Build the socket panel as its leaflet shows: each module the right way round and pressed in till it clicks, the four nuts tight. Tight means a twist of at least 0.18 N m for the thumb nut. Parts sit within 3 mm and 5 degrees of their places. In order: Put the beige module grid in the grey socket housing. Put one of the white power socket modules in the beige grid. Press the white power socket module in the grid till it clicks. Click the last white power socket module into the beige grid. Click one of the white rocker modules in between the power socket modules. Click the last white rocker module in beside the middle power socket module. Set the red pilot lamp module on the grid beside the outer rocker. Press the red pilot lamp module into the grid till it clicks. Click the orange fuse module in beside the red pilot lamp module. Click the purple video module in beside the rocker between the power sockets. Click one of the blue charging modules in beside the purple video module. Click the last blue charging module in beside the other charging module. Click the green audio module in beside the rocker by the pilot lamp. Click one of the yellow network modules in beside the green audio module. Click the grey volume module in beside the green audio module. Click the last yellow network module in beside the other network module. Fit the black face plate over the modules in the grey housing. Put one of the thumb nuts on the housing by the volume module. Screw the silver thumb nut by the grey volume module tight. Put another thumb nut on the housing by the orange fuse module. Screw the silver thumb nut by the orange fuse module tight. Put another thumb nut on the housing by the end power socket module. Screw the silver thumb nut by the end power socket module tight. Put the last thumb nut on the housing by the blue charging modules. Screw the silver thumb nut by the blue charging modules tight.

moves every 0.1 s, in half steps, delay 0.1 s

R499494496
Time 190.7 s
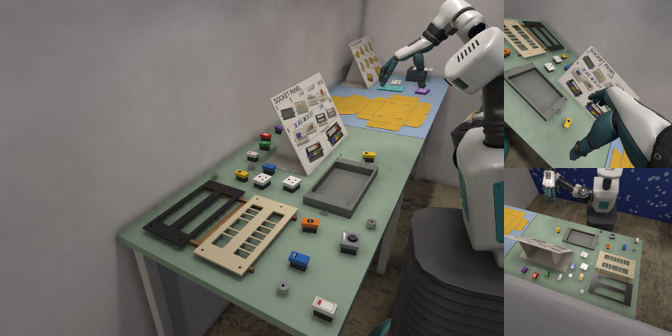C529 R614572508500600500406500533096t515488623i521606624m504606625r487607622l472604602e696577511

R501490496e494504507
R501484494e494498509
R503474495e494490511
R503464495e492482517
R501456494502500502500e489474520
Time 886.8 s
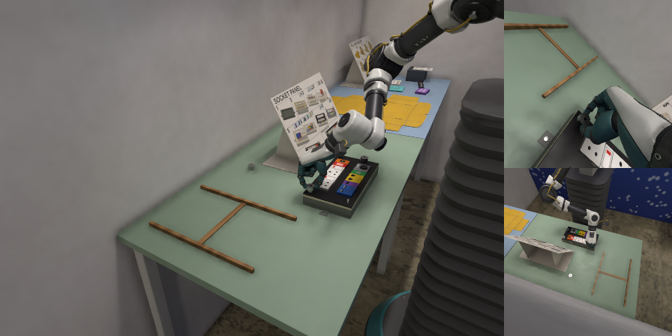C529 R537634460500600500407500536009t513530624i517562625m507544569r490541563l479541556e601557515

Rt501495500i499504500
Ri499505500
Rt497497500i504503500
Rt490501500i510499500
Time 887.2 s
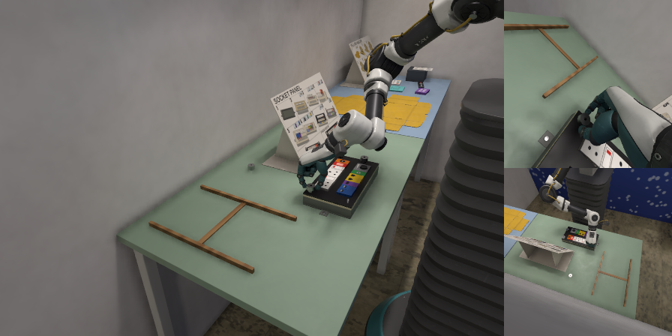C529 R537634460500600500407500536014t515526624i515566625m507544569r490541563l479541556e601558515

Rt486505500i514495500
Rt487507500i512493500
Rt495509499i504492499
Rt505512499i497488498
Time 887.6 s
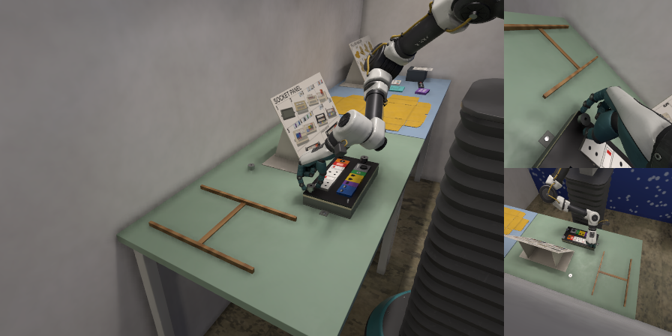C529 R537634460500600500407500536010t501529625i529563626m507544569r490541563l479541556e600557515

Rt511515498i492485496
Rt513509499
hold
Rt513508498i494488495
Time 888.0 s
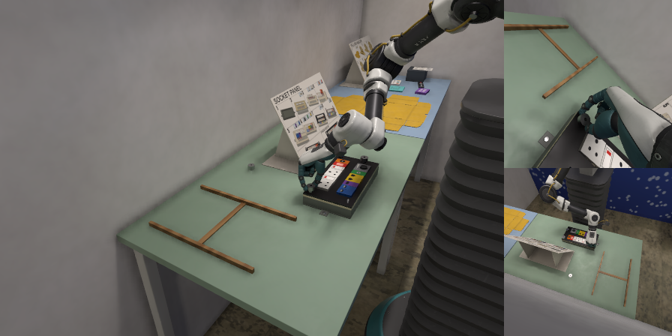C529 R536634460500600500407500536000t503536624i528559626m507544569r490541563l479541556e600557515

Ri493487494
Rt513510497i493487494
Rt512511496i493486494
Rt512512495
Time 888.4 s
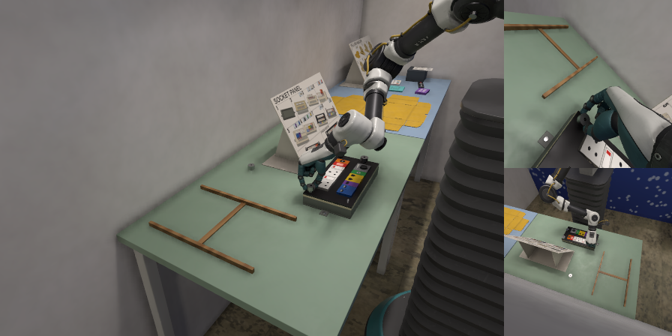C529 R536634460499600500407500536005t507533624i524561626m507544569r490541563l479541556e600557515

Ri496485494
Rt510514495
Rt504498500i497500499
Rt503496500i498503500
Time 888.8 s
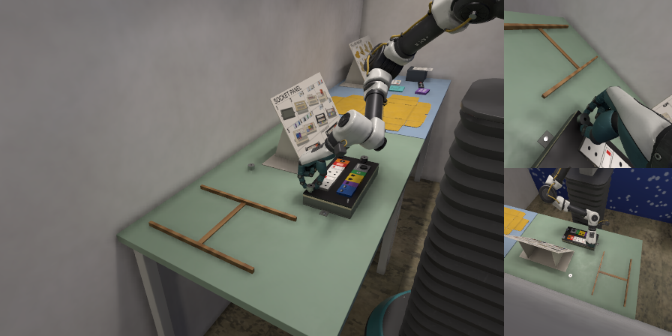C529 R537634460500600500407500536008t513530624i517563626m507544569r490541563l479541556e601557515

Rt502494500i499505500
Rt499496500i502503500
Rt492499500i507501500
Rt487504500i512496500
